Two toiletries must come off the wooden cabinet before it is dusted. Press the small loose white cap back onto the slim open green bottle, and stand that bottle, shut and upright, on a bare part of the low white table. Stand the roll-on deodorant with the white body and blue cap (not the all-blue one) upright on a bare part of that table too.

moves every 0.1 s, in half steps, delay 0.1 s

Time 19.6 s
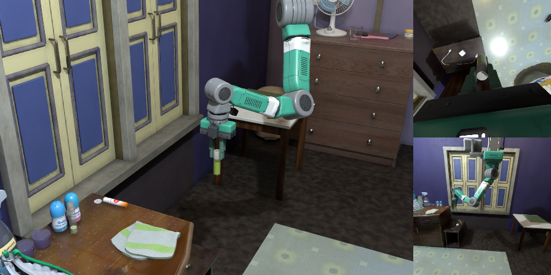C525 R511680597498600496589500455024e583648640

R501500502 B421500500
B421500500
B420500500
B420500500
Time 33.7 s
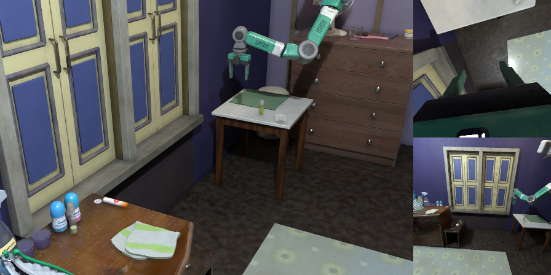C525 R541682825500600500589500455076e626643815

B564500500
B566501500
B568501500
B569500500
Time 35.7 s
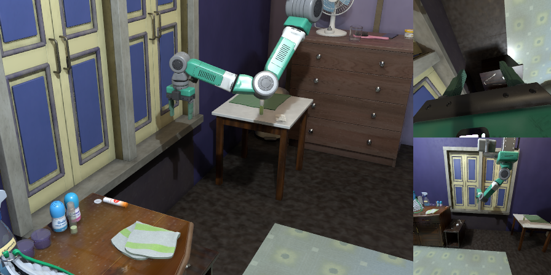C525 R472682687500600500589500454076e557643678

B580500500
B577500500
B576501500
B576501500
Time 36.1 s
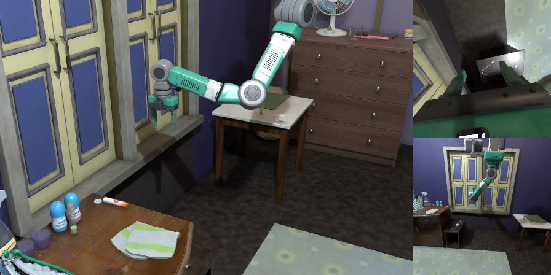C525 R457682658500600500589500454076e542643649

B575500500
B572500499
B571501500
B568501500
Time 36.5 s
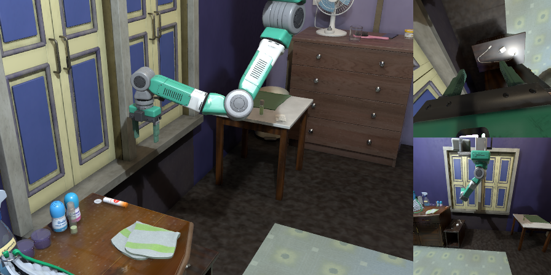C525 R442682627500600500589500454076e525643614

B567500500
B566500499
B564501500
B560501500
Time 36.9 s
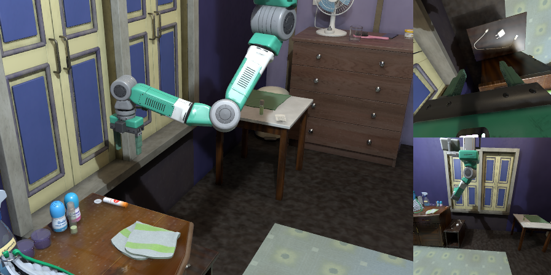C525 R429682602500600500589500454076e513643590

B558500500
B555500500
B553501500
B551501500
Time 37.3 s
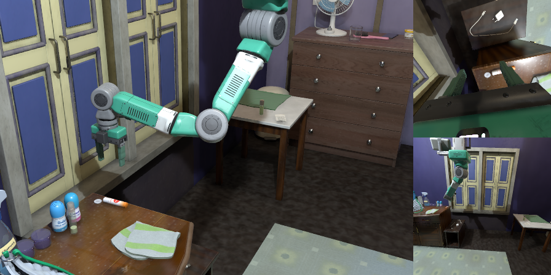C525 R420682584500600500589500454076e505643574

B547500500
B543500500
B541500500
B539500500
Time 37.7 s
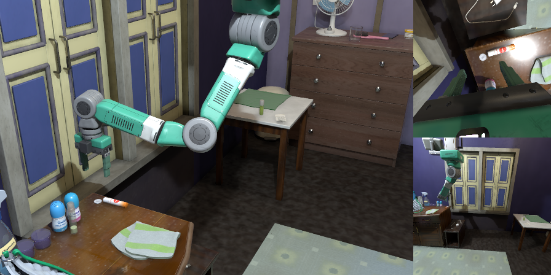C525 R412682567500600500589500454076e496643556

B535500500
B531501499
B528501499
B525500500
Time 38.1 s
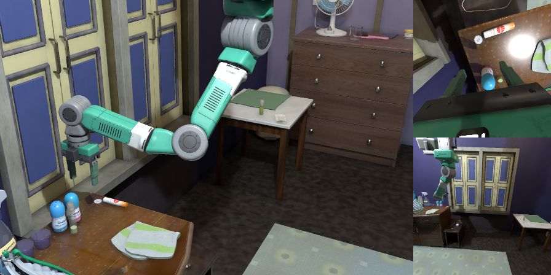C525 R405682554500600500589500454076e489643543

B521499500
B517500500
B514501500
B510500500
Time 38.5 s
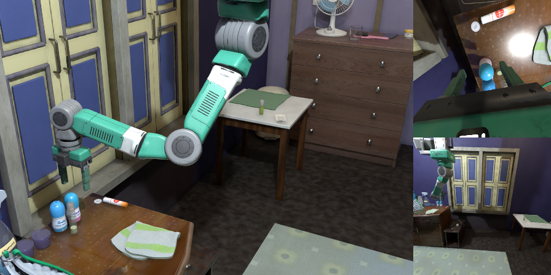C525 R401682547500600500589500454076e485643535

B507500500
hold
hold
hold
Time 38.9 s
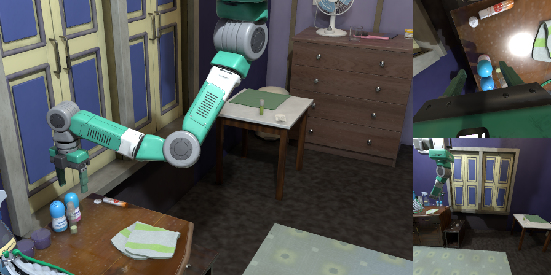C525 R401682545500600500589500454076e484643532

R499504498
R498512491500500500497
R497522487
R497528482
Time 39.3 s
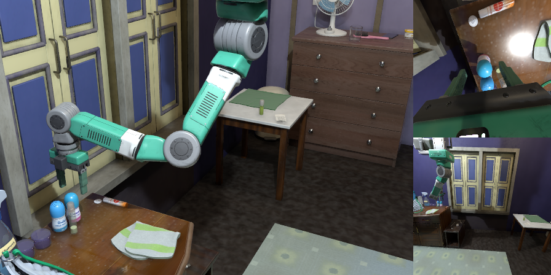C525 R400683544500600500589500454073e484643532

R497538480
R497544482
R497550490
R499552496500500500496
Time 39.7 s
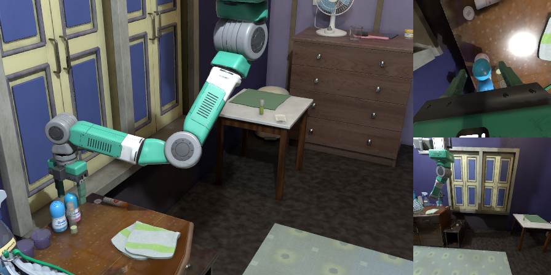C525 R399690541500600500589500454073e485643532

R499548498
R500540500
R500530500
R500522500
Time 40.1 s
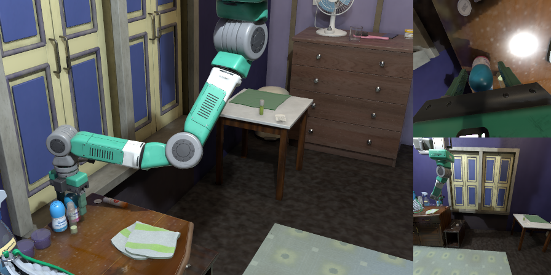C525 R399699540500600500589500454069e485645534

R500512500
hold
hold
R500500500500500500493
hold
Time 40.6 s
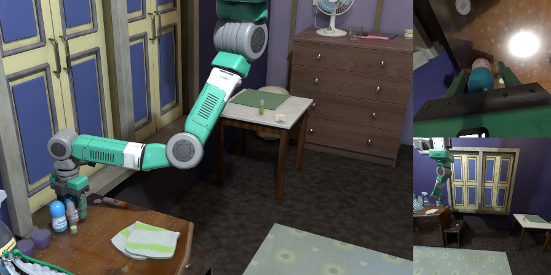C525 R399701540500600500589500454069e485645535

hold
R500500500500500500493
hold
R500500500500500500493
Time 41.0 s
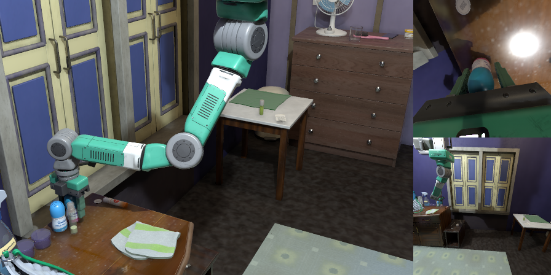C525 R399701540500600500589500454055e485645535

hold
R500500500500500500493
hold
R500500500500500500493
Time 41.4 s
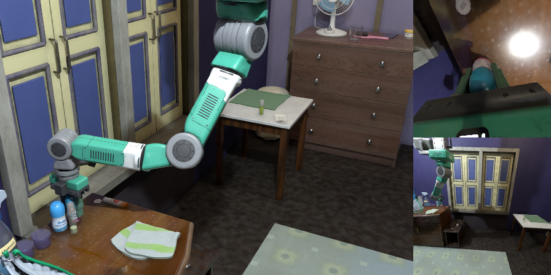C525 R399701540500600500589500454041e485645535

hold
R500500500500500500493
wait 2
R500492500
R500484500
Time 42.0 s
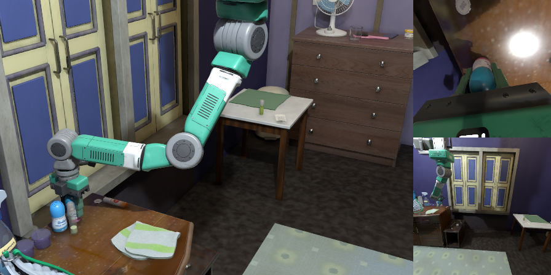C525 R399701540500600500589500454040e485645535

R501470502
R502460503
R503452510e500494490
R506448521e498494491
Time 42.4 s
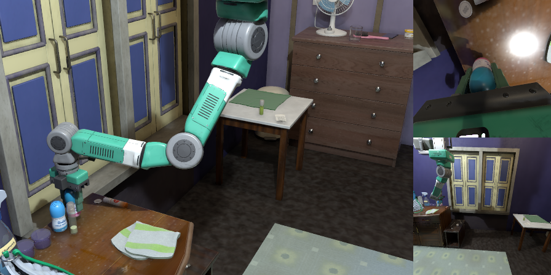C525 R400694541500600500589500454040e485645534

R510454535
R513464550
R517476558
R518482557
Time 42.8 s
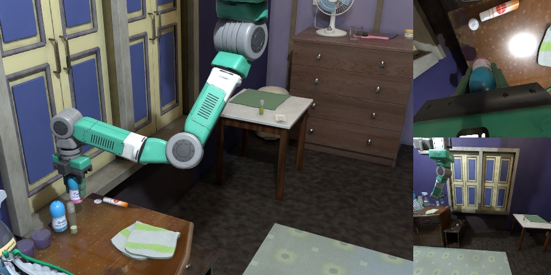C525 R402687548500600500589500454040e485645534

R517486552
R515488546
R508492534
R507494522
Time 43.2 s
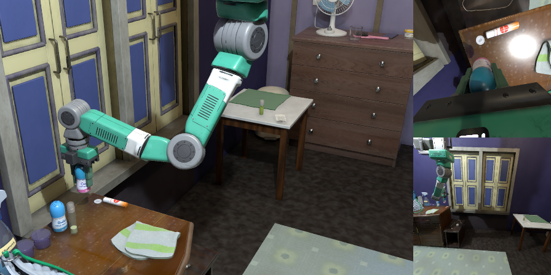C525 R405685557500600500589500454040e486647538

hold
R501498504
hold
hold
hold
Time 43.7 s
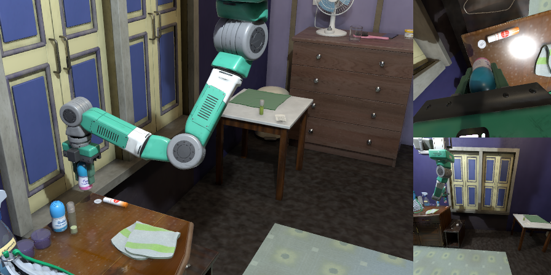C525 R405684560500600500589500454040e486647539

hold
B497500500
B493500500
B489499500
B485499500
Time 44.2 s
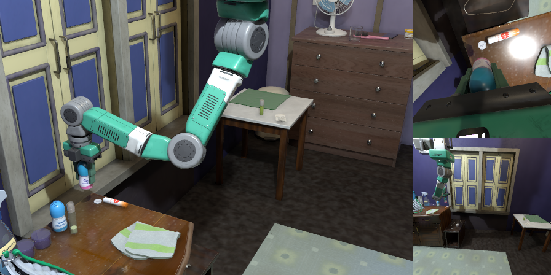C525 R406684561500600500589500454040e487647540

B481500500
B478500500
B475500500
B471500500
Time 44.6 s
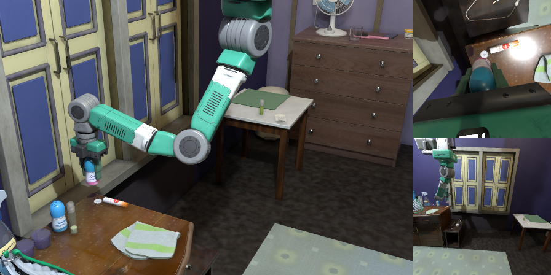C525 R410684568500600500589500454040e490647547

B467500500
B463499500
B460499500
B457500500
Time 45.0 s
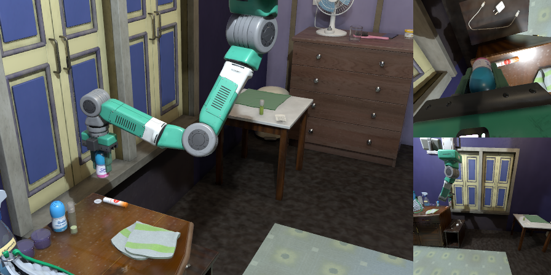C525 R416684581500600500589500454040e496647558

B454500500
B450500500
B448500500
B445499500
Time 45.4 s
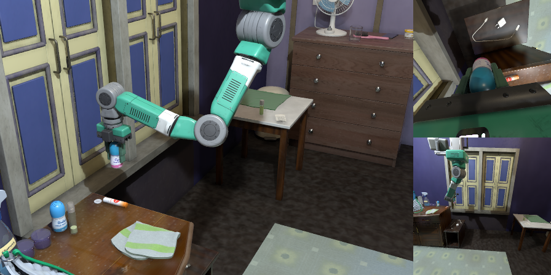C525 R425684598500600500589500454040e504647575

B443499500
B440500500
B437500500
B435499500
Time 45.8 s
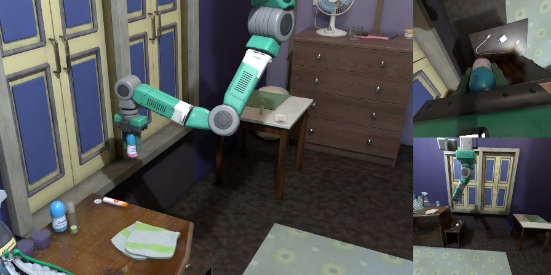C525 R436684620500600500589500454040e515647596

B433499500
B430499500
B429499500
B428500500
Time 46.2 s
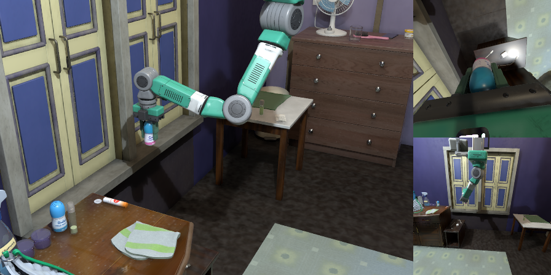C525 R448684646500600500589500454040e527647621

B426500500
B425499500
B423499500
B421499500
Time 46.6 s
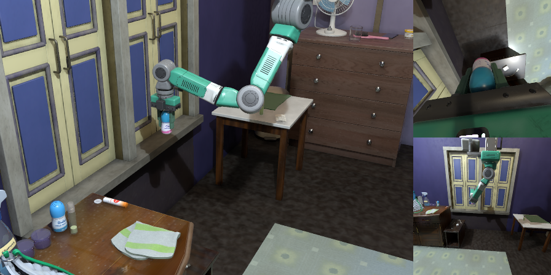C525 R462684673500600500589500454040e541647648

B421499500
B420499500
B420500500
B420500500
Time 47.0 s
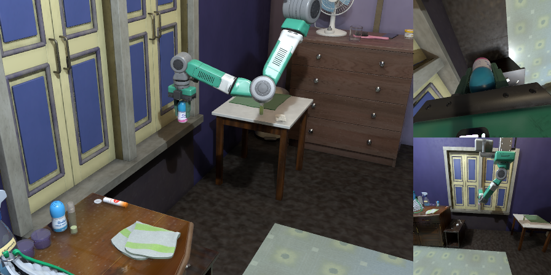C525 R479684706500600500589500454040e560647685

B419499500
B420499500
B420499500
B422499500
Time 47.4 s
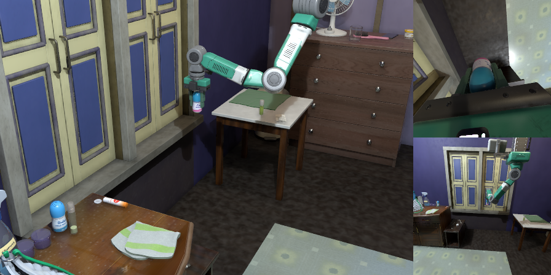C525 R492684732500600500589500454040e571647708

B421499500
B421500500
B423500500
B425499500
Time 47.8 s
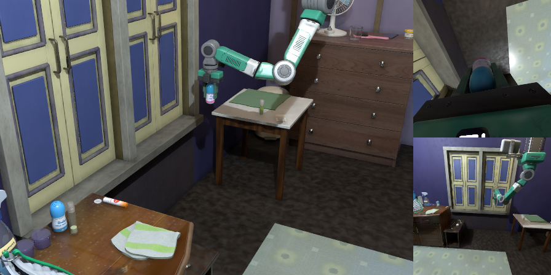C525 R507684762500600500589500454040e586647737

B426499500
B426499500
B429499500
B431500500
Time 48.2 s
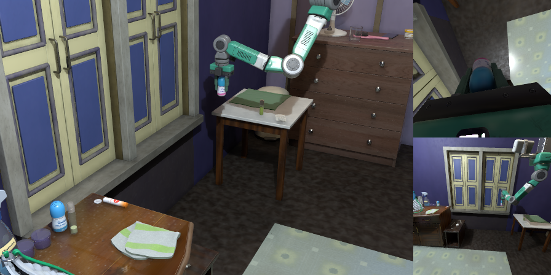C525 R521684789500600500589500454040e599647765

B432500500
B435499500
B436499500
B439500500
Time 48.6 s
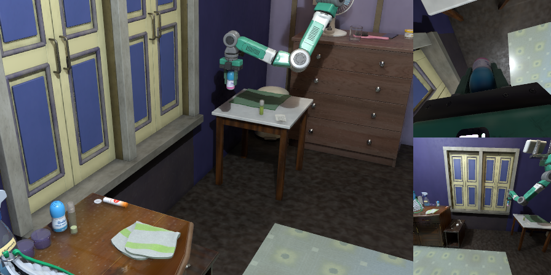C525 R533684814500600500589500454040e612647790

B442500500
B444499500
B448499500
B450500500
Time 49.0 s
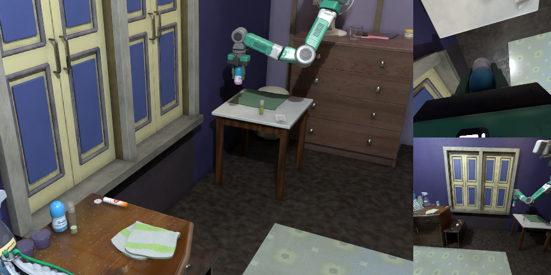C525 R544684835500600500589500454040e623647812

B453500500
B456499500
B459499500
B463500500
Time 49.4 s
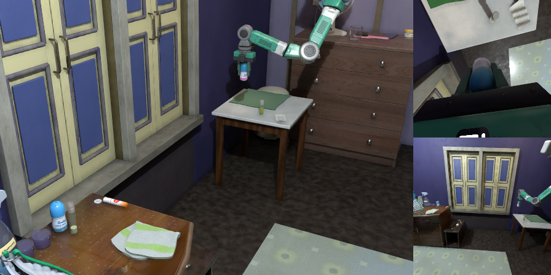C525 R552684852500600500589500454040e632647830

B467500500
B470500500
B473500500
B477500500
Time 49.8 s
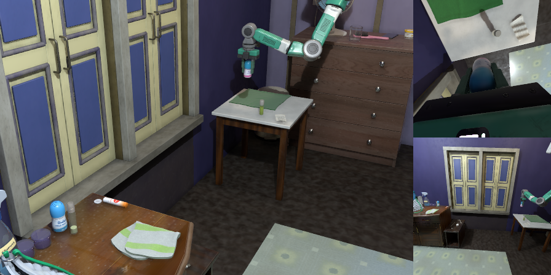C525 R558684865500600500589500454040e639647842

B481499500
B485499500
B488500500
B492501500
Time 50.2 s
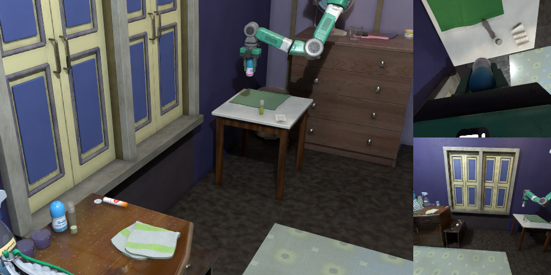C525 R561684871500600500589500454040e642647850

B496500500
hold
hold
hold
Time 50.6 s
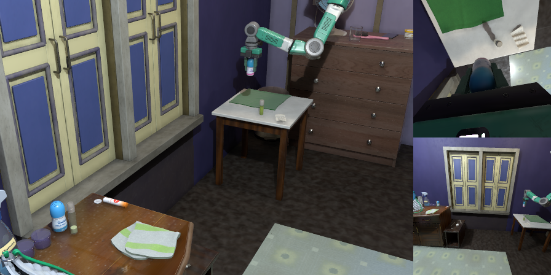C525 R562684873500600500589500454040e643647852

hold
hold
hold
R498506501
R494516502
